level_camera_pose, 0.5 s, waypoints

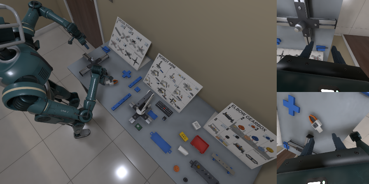R -214 1013 617, 6 97 23, -14 23 -96, 60. L -403 984 945, 21 97 15, -58 0 81, 60. Base. Camera 1158, 5 89 45, 100 -5 0
R446753404506597523486523404060 L399746486521597515442500581060 B500500500

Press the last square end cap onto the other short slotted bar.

R447747394525594522511520403060 L397745490523596519435500576060
